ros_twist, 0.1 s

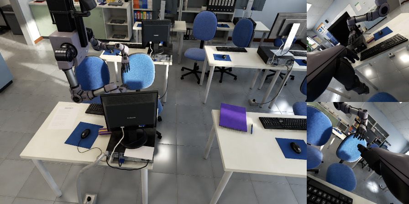R 397 -107 926, 4 39 -92, 10 92 39, 28, tips 55 104 75, 30 140 101, 5 154 102, -20 145 97, -44 120 88. L 352 243 976, 5 -25 -97, -20 94 -26, 83, tips 15 2 125, 25 -96 126, 5 -96 125, -15 -96 122, -38 -94 107. Base. Camera 773 -1438 1979, -5 77 -64, 100 8 2

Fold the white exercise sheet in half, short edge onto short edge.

right_twist: {linear: {x: 0.000, y: 0.000, z: 0.000}, angular: {x: 0.00, y: 0.00, z: 0.00}}
right_gripper: {position: 0.028}
right_thumb: {thumb_x: 0.000, thumb_y: 0.000, thumb_z: 0.000}
right_index: {index_x: 0.000, index_y: 0.000, index_z: 0.000}
right_middle: {middle_x: 0.000, middle_y: 0.000, middle_z: 0.000}
right_ring: {ring_x: 0.000, ring_y: 0.000, ring_z: 0.000}
right_little: {little_x: 0.000, little_y: 0.000, little_z: 0.000}
left_twist: {linear: {x: 0.000, y: 0.000, z: 0.000}, angular: {x: 0.00, y: 0.00, z: 0.00}}
left_gripper: {position: 0.083}
left_thumb: {thumb_x: 0.000, thumb_y: 0.000, thumb_z: 0.000}
left_index: {index_x: 0.000, index_y: 0.000, index_z: 0.000}
left_middle: {middle_x: 0.000, middle_y: 0.000, middle_z: 0.000}
left_ring: {ring_x: 0.000, ring_y: 0.000, ring_z: 0.000}
left_little: {little_x: 0.000, little_y: 0.000, little_z: 0.000}
cmd_vel: {linear: {x: -0.117, y: 0.000}, angular: {z: 0.00}}
